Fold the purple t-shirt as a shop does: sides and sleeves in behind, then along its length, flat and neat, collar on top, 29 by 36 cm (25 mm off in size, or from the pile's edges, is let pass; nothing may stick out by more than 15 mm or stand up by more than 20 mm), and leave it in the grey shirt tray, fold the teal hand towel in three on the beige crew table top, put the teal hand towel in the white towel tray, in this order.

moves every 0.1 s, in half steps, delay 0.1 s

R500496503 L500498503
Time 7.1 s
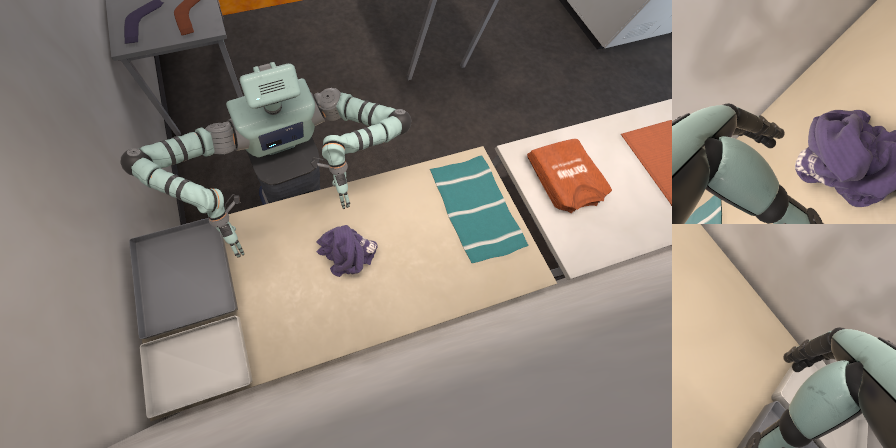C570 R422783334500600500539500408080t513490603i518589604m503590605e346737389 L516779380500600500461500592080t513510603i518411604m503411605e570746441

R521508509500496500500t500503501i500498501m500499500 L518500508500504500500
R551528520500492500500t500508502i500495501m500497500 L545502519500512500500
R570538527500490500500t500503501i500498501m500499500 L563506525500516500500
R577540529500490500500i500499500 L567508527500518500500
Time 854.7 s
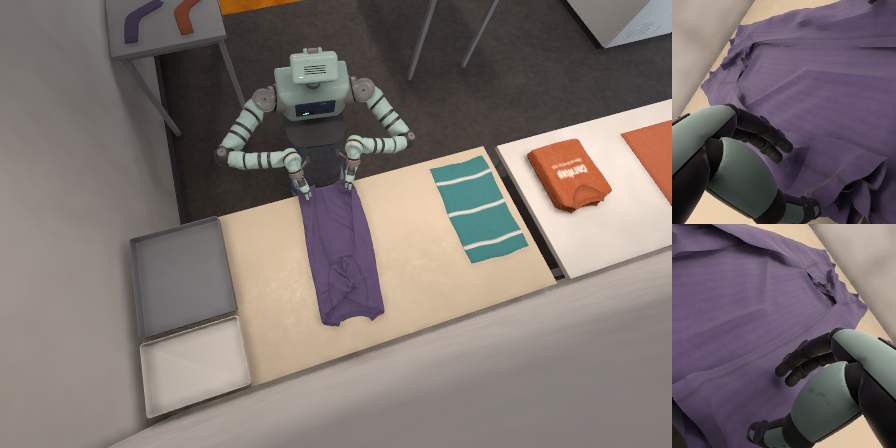C570 R477846412500600500540500408045t512511604i518568605m504569605e393805438 L528846426500600500502500600045t512490604i518432605m503431605e596823475

R490512498498520501500 L500512500500480500500
R492510497498520501500 L502510499500480500500
R496504498500512500500 L500504500500488500500
hold
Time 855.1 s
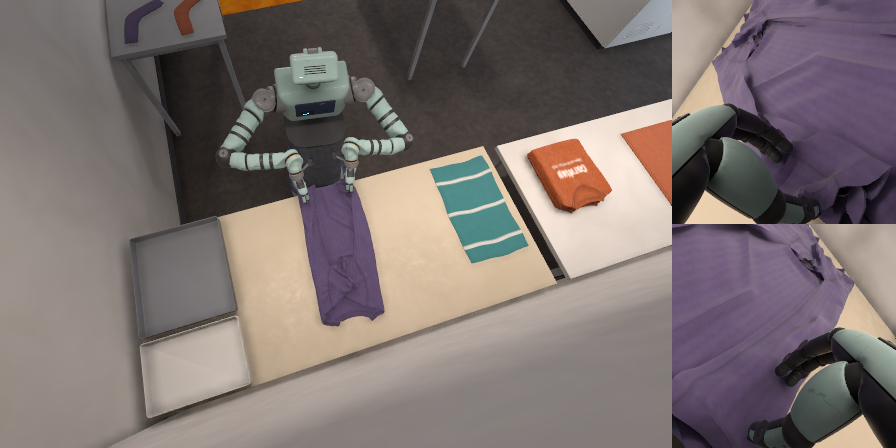C570 R476849411500600500530500405045t512511604i518568605m504569605e394806437 L528848425500600500491500600045t512490604i518432605m503431605e595823473

R498496501
hold
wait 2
R503506503 L497506500
R504514505 L496514498
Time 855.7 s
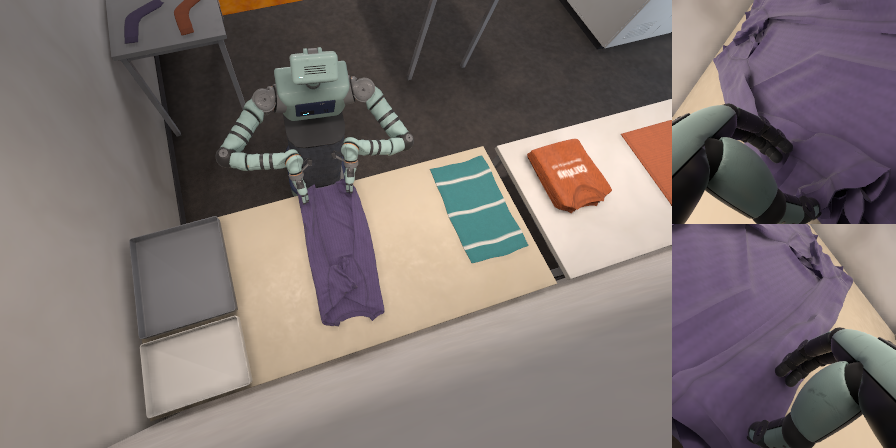C570 R476849411500600500530500405045t512511604i518568605m504569605e394806437 L528849425500600500491500600045t512490604i518432605m503431605e594824473

R504516505 L495516497
R505516503 L495514497
R507514505 L495512497
R504510505 L496510498
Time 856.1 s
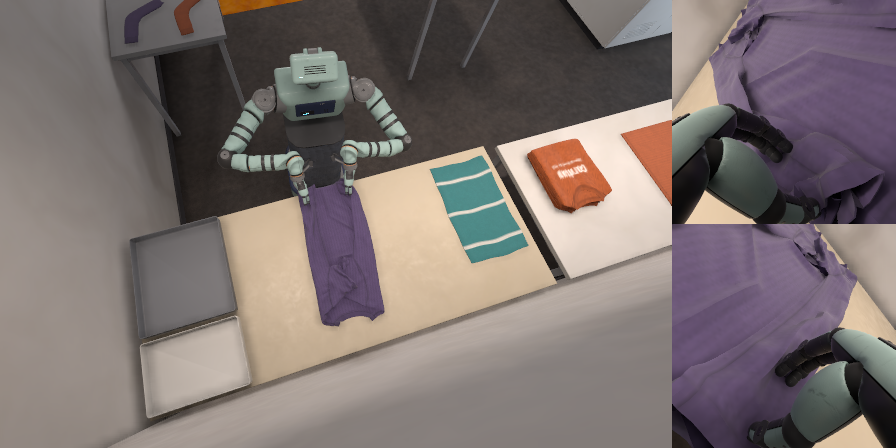C570 R477853411500600500530500405045t512511604i518568605m504569605e395809437 L527853424500600501491499600045t512490604i518432605m503431605e593826473

R503508503 L497508500
L499506498
R501502502 Lt501500500
Rt501502500i500498500m500498500 Lt501498500i500502500m500502500
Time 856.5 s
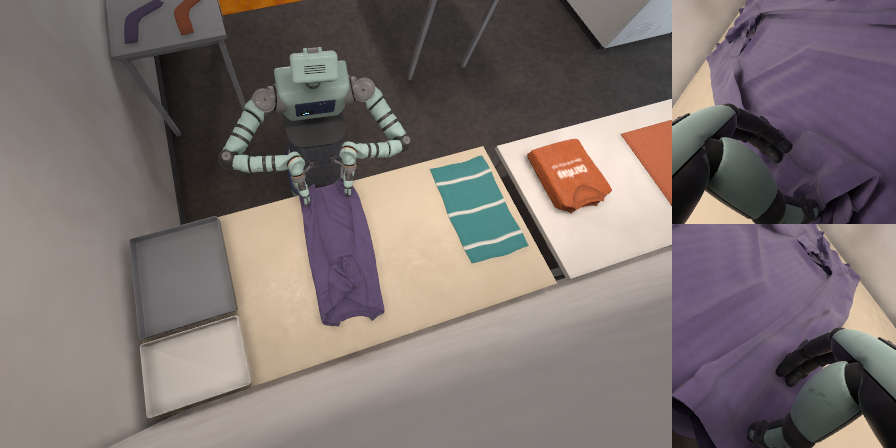C570 R477854411500600499530499405045t512511604i518569605m504569605e395810437 L527854424500600500491500600046t512490604i518432605m503432605e592827473

Rt501509500i500494500m500497500 Lt502490499i500506499m500503500
Rt502518497i500489499m500494499 L500504500t502480497i500512498m500506499
Rt502522495i499485497m500492498 Lt503473495i499516497m500508499
Rt501516496i499488498m500493499 Lt502480496m500508499
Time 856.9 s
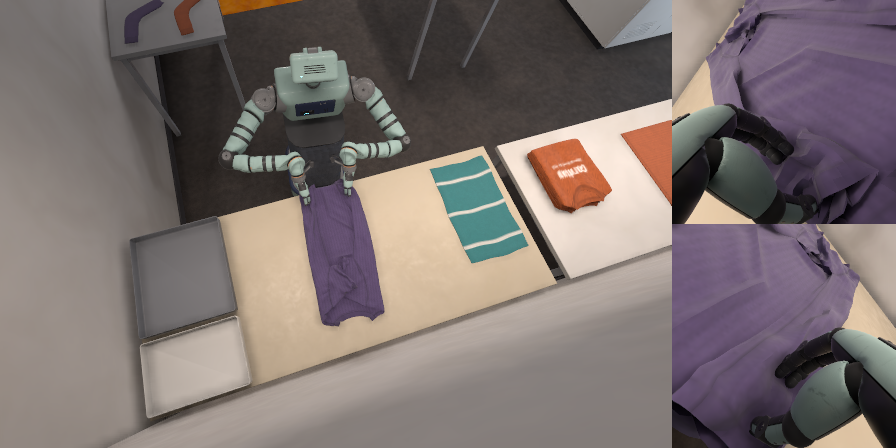C570 R478854411500600499530499405024t514525603i518560605m504563604e395810437 L527854423500600500491500600023t513476602i517442604m503437604e592827473

Rt500505499i500494499 Lt501491498i500506499m500507499
R500500503t499498502i500499501m500498501 Lt500500501i500502500m500504500
Rt499496502 Lt500502502i500501501
Rt499494502i500501501m500500501 L500502500t500505502i500499501m500501501
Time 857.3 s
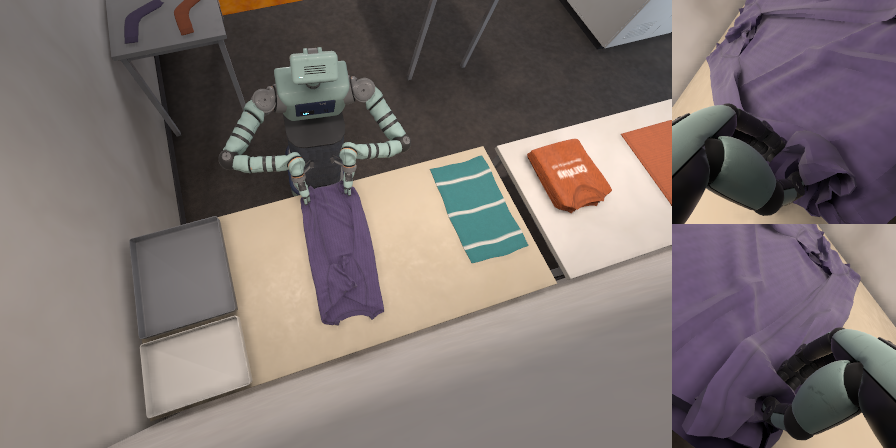C570 R478855411500600499530499405016t513529602i517556604m503559604e395810437 L527854423500600500491500600013t514469602i517446604m503441604e592828473

R500502500t500491502i500504501m500502501 L500502500t499510502i501495501m500499501
R500502500t500490502i501505501m500503501 Lt499513502i501492501m500497501
Rt500491501i501506501 Lt499513502m500496501
Rt500492501i501506501m500503501 Lt499512502i500494501m500496501
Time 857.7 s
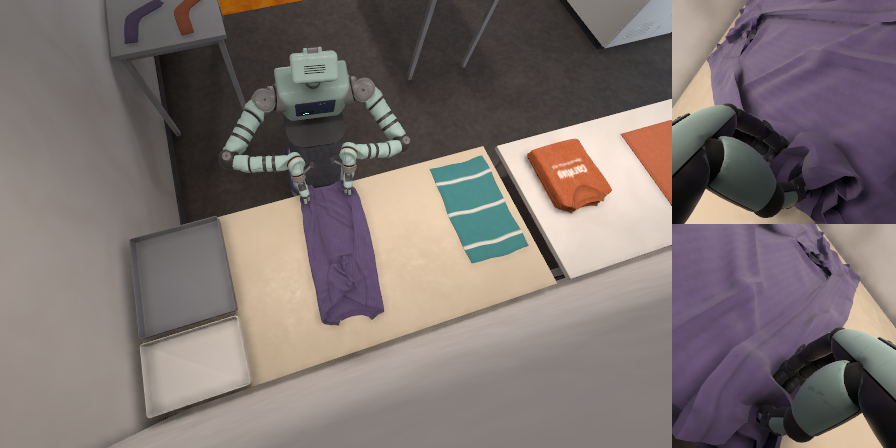C570 R478854411500600499530499405026t513521604i518558605m503560605e395810437 L527854423500600500491500600024t513477603i518440605m503440604e592827473

Rt500493500i500506500 Lt500511502
Rt500494500 Lt500510501m500497501
Rt499500500i500501500m500499500 Lt500503501i500501500m500501501
Rt500509499i500496500m500498500 Lt501494499i500504499m500501500
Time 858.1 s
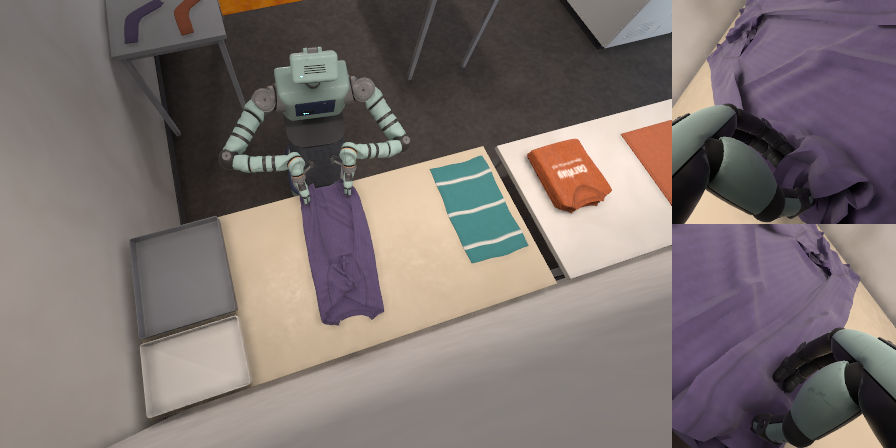C570 R478854411500600500530500405033t513516604i518562605m503561605e395810437 L527854423500600500491500600031t512482604i518438605m503439605e592827473

Rt501521496i500488498m500494499 Lt502484497i500510498m500504499
Rt503531489i499481494m500491497 Lt502476493i499515496m500507498
Rt504530487i499480493m500490496 Lt503475491i499515496m500508498
Rt502516493i499488496m500493498 Lt502479491i500514495m500509498
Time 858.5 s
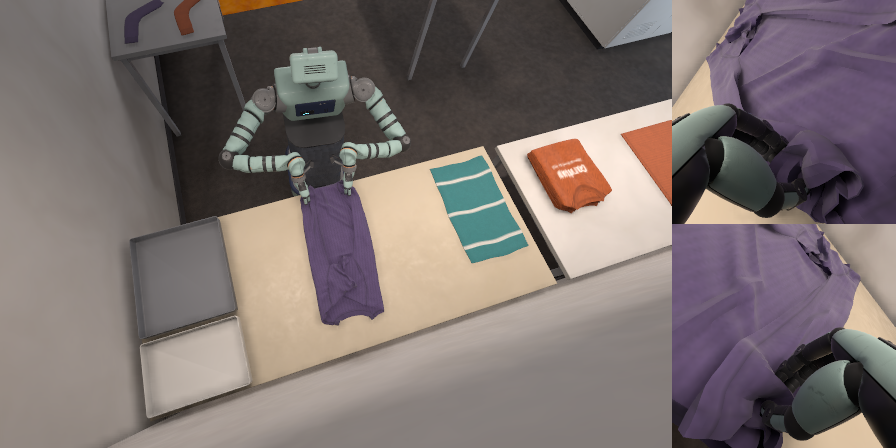C570 R478855411500600500530500405003t514536600i517550602m503553602e396810437 L527854423500600500491500600005t514465600i517449603m503444603e592828473

Rt501508497i500492498m500497500 Lt501489495i500509497m500506499
R500500500t501508497m500497500 Lt501490496
Rt501506498i500493498m500497500 L500502500t501492498i500508498m500503500
Rt501512495i500489496m500495499 Lt502485494i500513496m501506499
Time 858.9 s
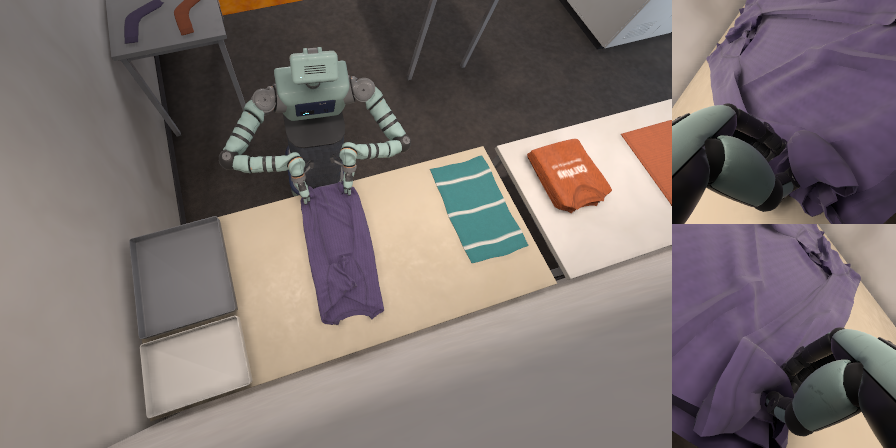C570 R478855411500600500530500405002t514536601i517550603m503552603e396810437 L527854423500600500491500600002t514463601i517449603m503447603e592828473

Ri500489497 Lt502485494
Rt502515493i500487495m500494498 Lt502482491i499515494m500508498
Rt503522489i499482493m501491497 Lt502480489i499517493m500509497
R500502500t503523488i499482492 Lt502478488i498518492
Rt502524487i498481491m501491496 Lt502477486i498520491m500510496
R500502500i500480491m500490496 Lt503476486
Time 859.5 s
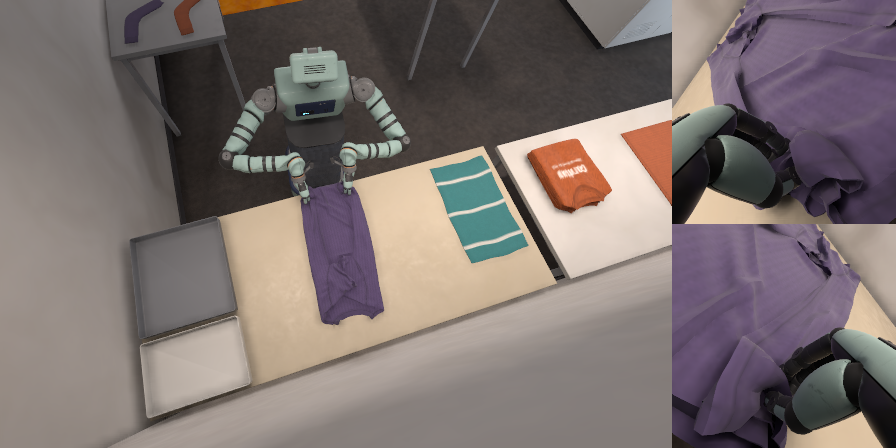C570 R478855411500600500530500405001t514536601i515550604m504550604e396810437 L527854423500600500491500600001t513463601i515449604m504450604e592828473

Rt503525486
Rt503525486 Li502521491
Ri501479490 Lt504476486m501509496
hold
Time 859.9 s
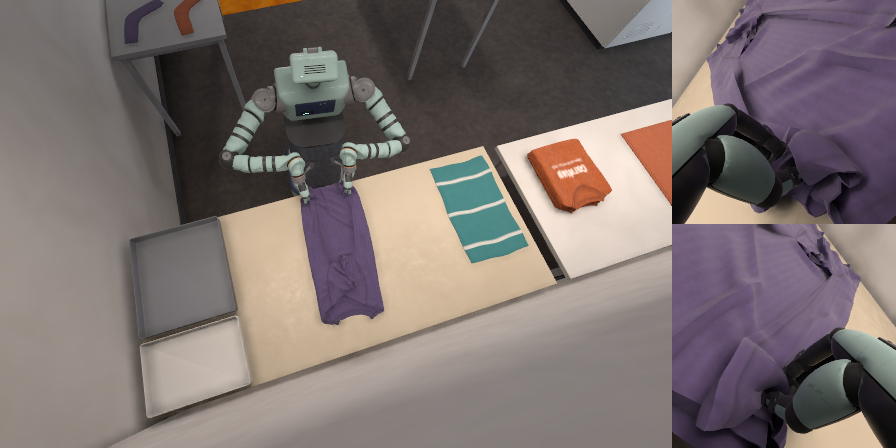C570 R478855411500600500530500405001t514536602i515549604m503549604e396810437 L527854423500600500491500600000t515463602i518450605m503451604e592828473

Rm501490496 Lt503475485i498521490m501509496
hold
hold
Rt503526485
Ri501478490 L498504501500500500500
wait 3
R500496503500500500500t503527485 L501496504500500500500
R501488504497500500500 L502488506497500500500
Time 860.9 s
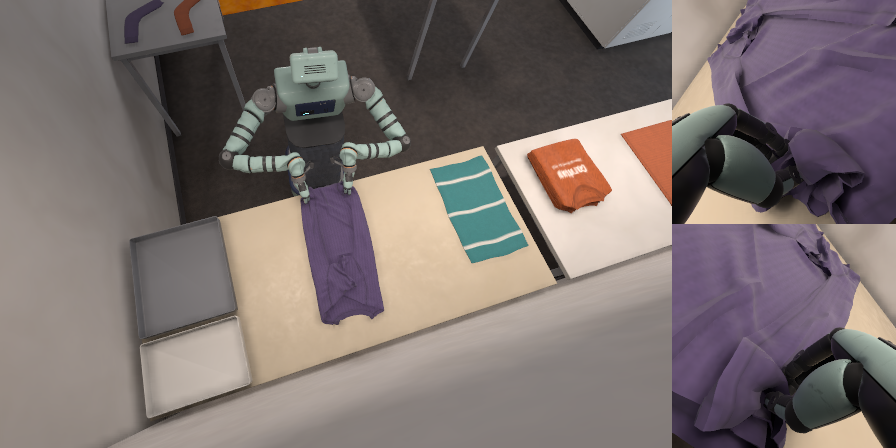C570 R478854411500600499530499405000t514536602i516549605m505549604e396810437 L527854423500600499491501600000t515463602i519450605m503451604e592827473

R500482506i500478489m499490495 L502482506
R501478507496500498500t503527484i500477489m499489495 L504478507497500500500t502474485
R501476507 L502478509496500501500
R500478506497500500500t503528484 L502478509496500501500i497522490m501509496
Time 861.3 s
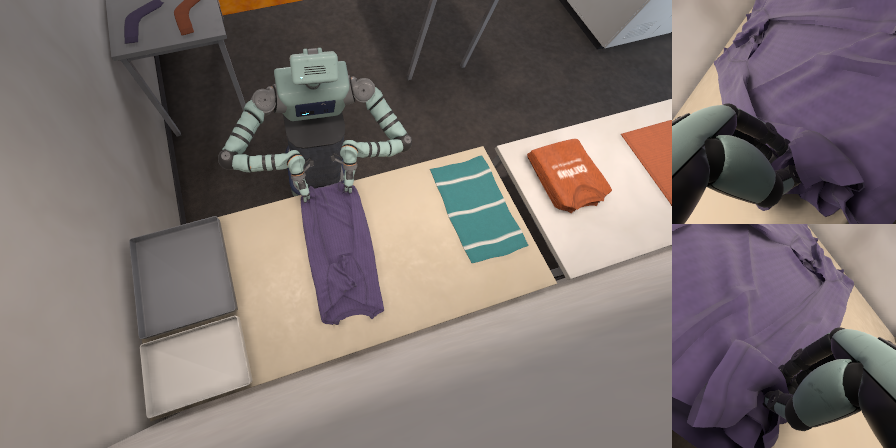C570 R478850411501600497530497405000t515536602i518549605m502548605e395808437 L527850424500600497491503600000t515463602i519450605m503451604e594825474

R500480506496500498500i498476488 L504478507496500498500
R501480507496500498500m502489494 L505480506m500510496
R501478507497502500500m502488494 L502480506497500500500
R500480506497500500500t503529483 L501480507497500500500t502473484i497523489m500510495
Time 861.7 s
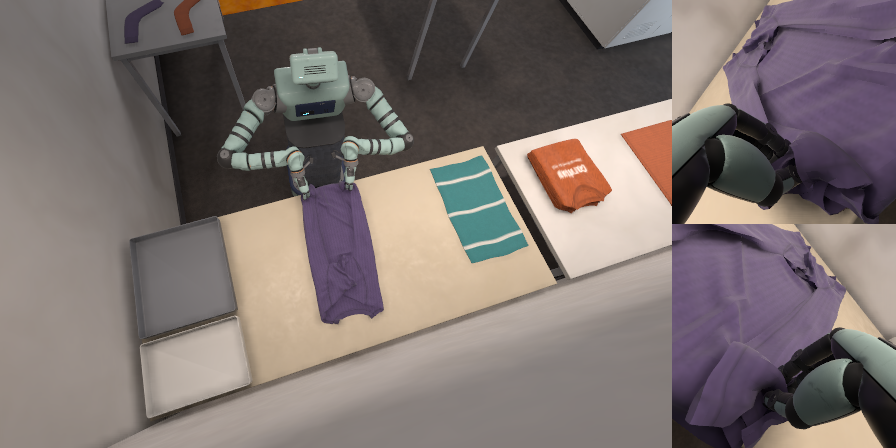C570 R478846412502600494529494405000t515536603i518550606m502548605e395806437 L528846425500600494491506599000t515463602i519450605m503452604e595823473

R501488504 L502486506
Ri498475487
Lm500510495
L498498501
hold
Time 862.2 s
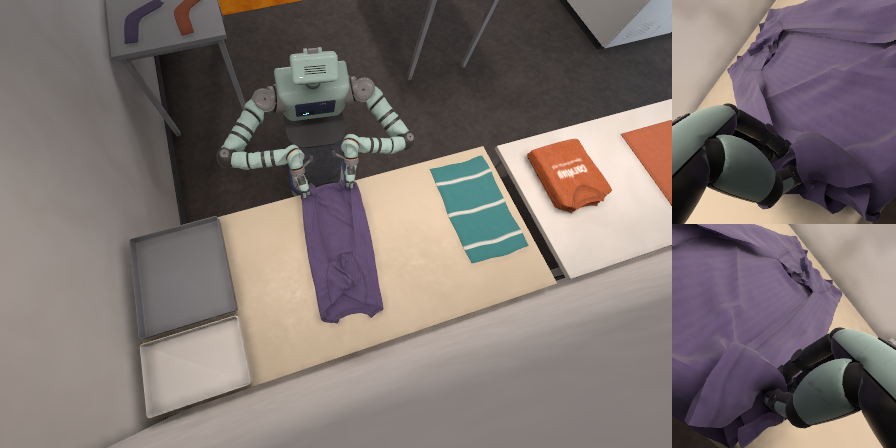C570 R478845412502600494530493405000t515537603i518550606m502548605e395805437 L529845425501600494491506599000t515463602i519450605m504452604e595822473

hold
R498488507497502500500 L500490506497500500500
R499482511494502500500 L499482511494500500500
R499480511493500498500 L500478513493500501500e498498501
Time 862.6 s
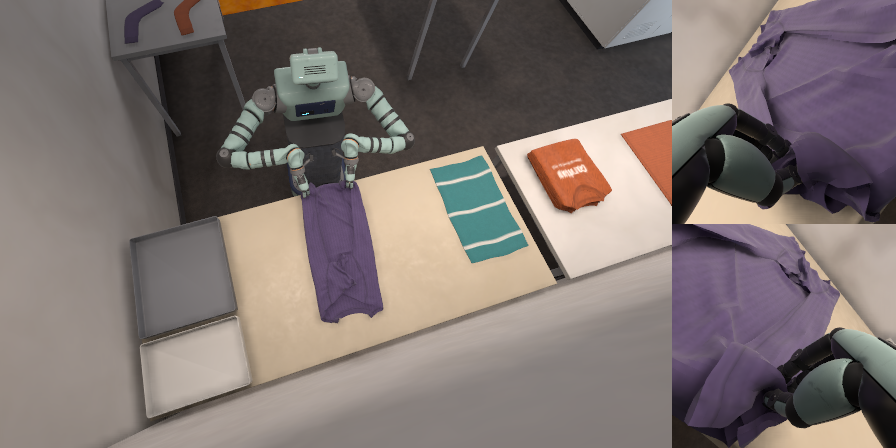C570 R478843413502600492529491405000t515537603i518550606m502548605e395804437 L528843426501600491491509599000t515463602i519450605m504452604e596821473

R498478513495500497500 L499478511494500500500
R496478511496500498500 L499480511494500500500
R498480510494500500500 L499480511494500500500
R499480511494500500500 L499480511494500500500
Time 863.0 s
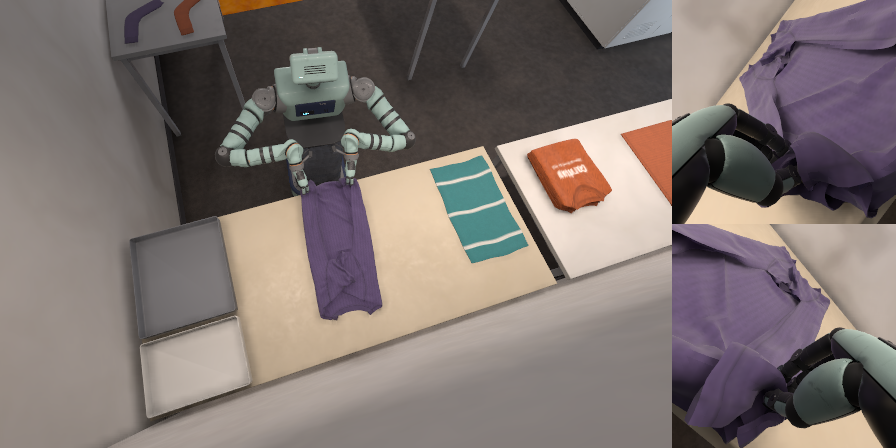C570 R477839415504599487529487405000t515537603i518550606m502548605e394802437 L529839428501599487491513599000t515463602i519450605m504452604e596819473

R499480511494500500500 L499480511494500500500
R499480511496500498500 L499478511494500500500
R498478513496500498500 L499478511494500500500
R498478513493500498500 L498480513496500498500
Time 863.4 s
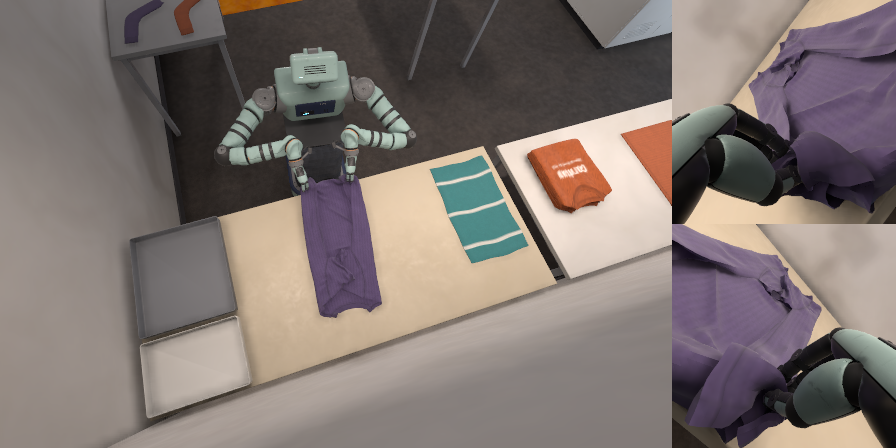C570 R477834418505598483529482406000t515537603i518550606m502548605e394800437 L528834430501598482491518598000t515463602i519450605m504452604e597816472

R498480510493500498500 L498480513496500498500
R498480510494500500500 L498478510494500500500
R499478511494500500500 L499478511494500500500
R499478511496500498500 L499480511494498500500
